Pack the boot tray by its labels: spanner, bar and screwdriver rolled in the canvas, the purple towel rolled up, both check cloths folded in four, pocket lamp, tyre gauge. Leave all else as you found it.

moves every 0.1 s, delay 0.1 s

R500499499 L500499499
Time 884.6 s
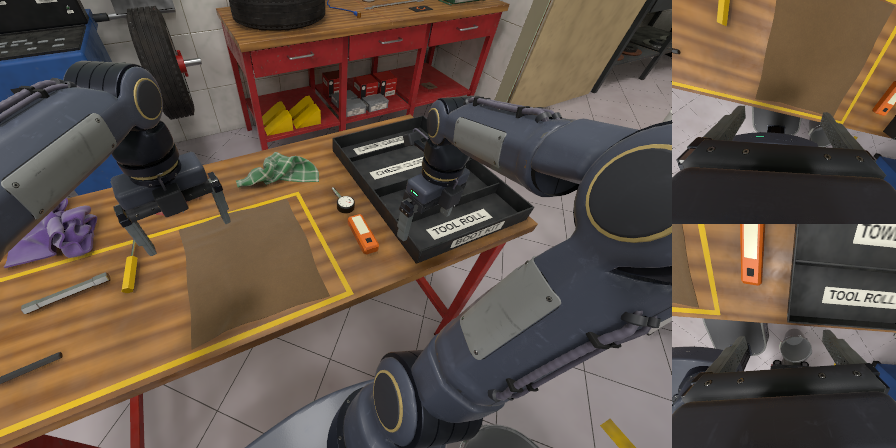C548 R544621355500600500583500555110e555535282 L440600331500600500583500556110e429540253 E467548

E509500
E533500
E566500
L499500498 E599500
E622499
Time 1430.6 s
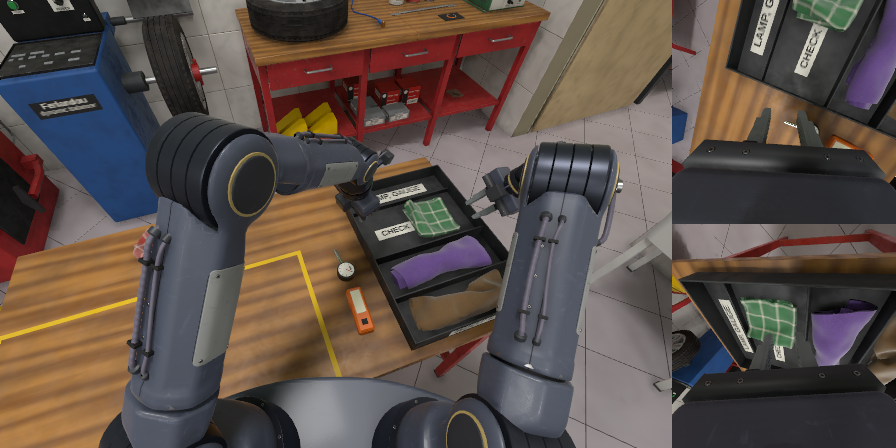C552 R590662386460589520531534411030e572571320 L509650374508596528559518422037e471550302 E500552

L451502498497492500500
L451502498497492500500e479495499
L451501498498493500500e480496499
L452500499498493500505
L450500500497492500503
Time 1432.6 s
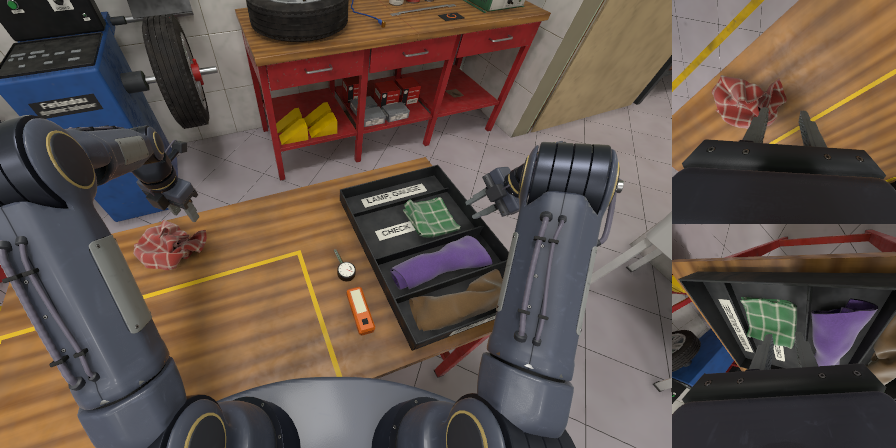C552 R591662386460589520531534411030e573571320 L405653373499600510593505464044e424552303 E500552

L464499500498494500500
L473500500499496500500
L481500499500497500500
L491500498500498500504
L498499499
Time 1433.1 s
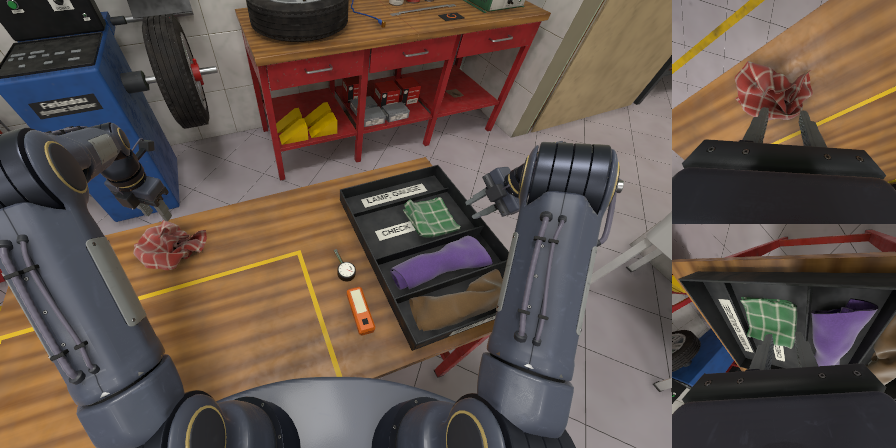C552 R591662386460589520531534411030e573571320 L387653373499600507596503474044e417558305 E500552

hold
hold
L500499499500500500497
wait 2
L500499499500500500507
hold
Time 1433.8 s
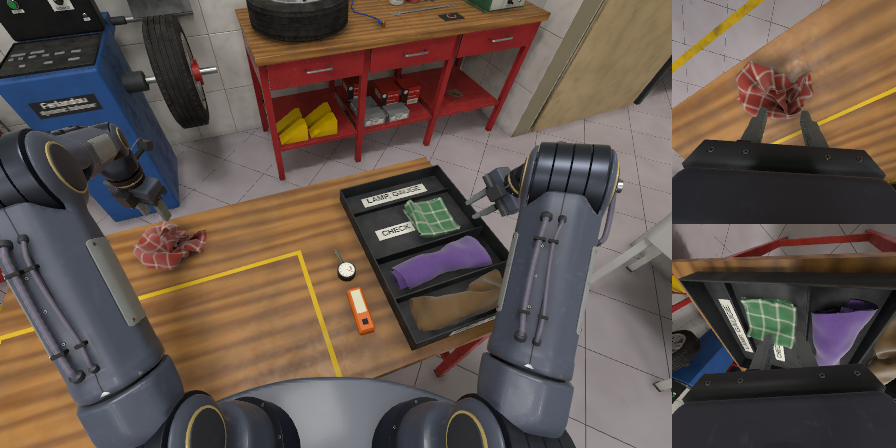C552 R591662386460589520531534411030e573571320 L387653373499600507597503474045e417558306 E500552

L502501501500499500500
L505505504500495500500
L509508507500491500500e509507512
L512512509500488499505e511510515
L513513510499486499503
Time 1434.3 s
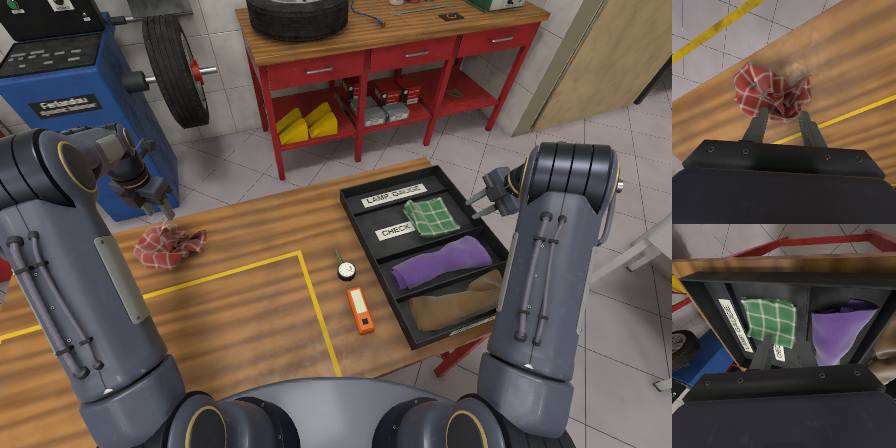C552 R591662386460589520531534411030e573571320 L389655375498600506598503481045e419559308 E500552

L513514510499485499500
L514514511500486499500
L514514511500486499500
L513513509499486499500
L511511509500487499500
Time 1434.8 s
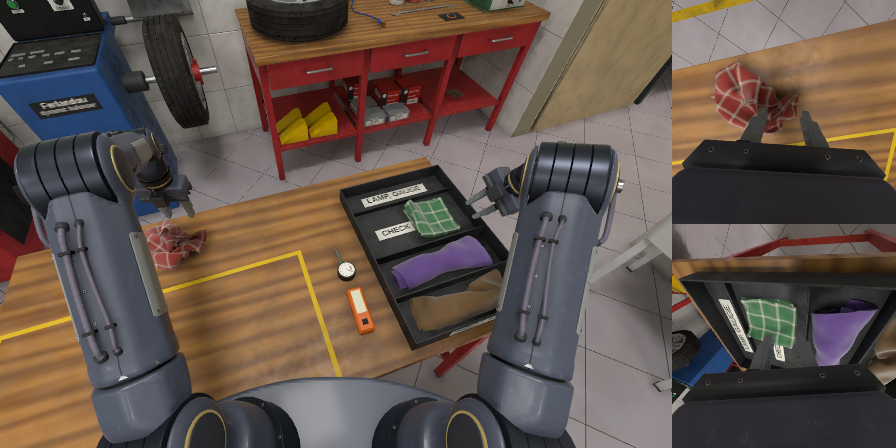C552 R591662386460589520531534411030e573571320 L396663381499600505600501508048e424566316 E500552

L509508507500490499500
L507506504500493499500
L505504501500496500500
L502501500500499500505
L500500499500500500500
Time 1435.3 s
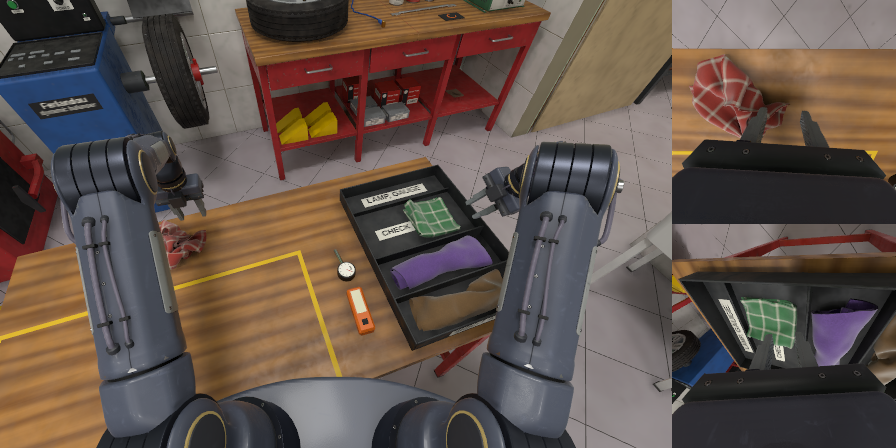C552 R591662386460589520531534411030e573571320 L401668385499600504597500526048e427570320 E500552

hold
L500499499
L500499499500500500497
hold
hold
hold
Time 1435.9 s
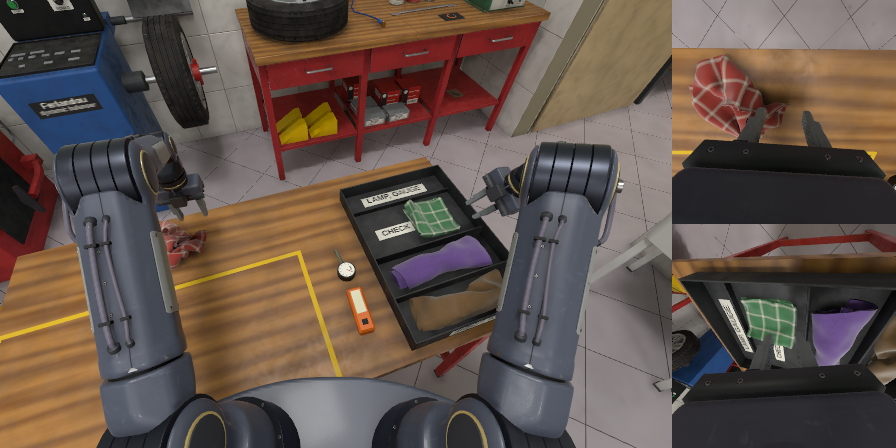C552 R591662386460589520531534411030e573571320 L401668385499600503597500526053e427570320 E500552

hold
L501499499
hold
hold
hold
L500501498499503501503
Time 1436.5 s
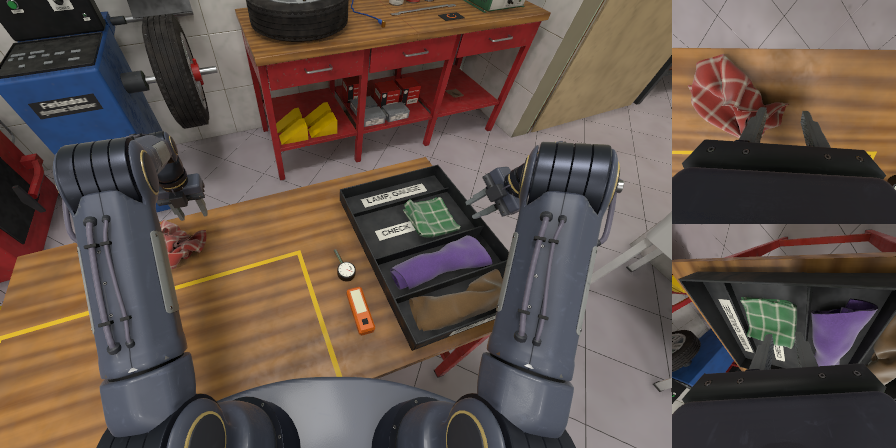C552 R591662386460589520531534411030e573571320 L401668385499600503597500526050e427570320 E500552

L501502498497507502497
L502504499496511503500
L502505499495513504495
L501504498494514504500
L502504498494514504494
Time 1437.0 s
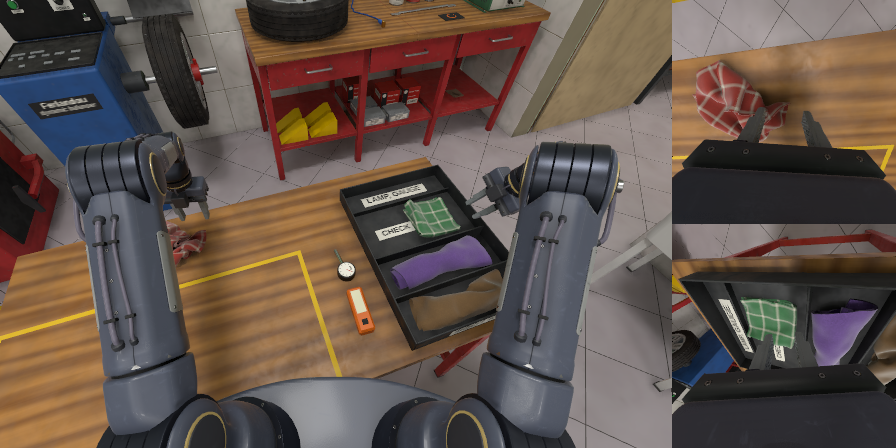C552 R591662386460589520531534411030e573571320 L402669385496600499599504513053e429573322 E500552

L502504497494514504500
L501504497494514504500
L500504498494513504500
L501504498494514505497
L501504498494514505500
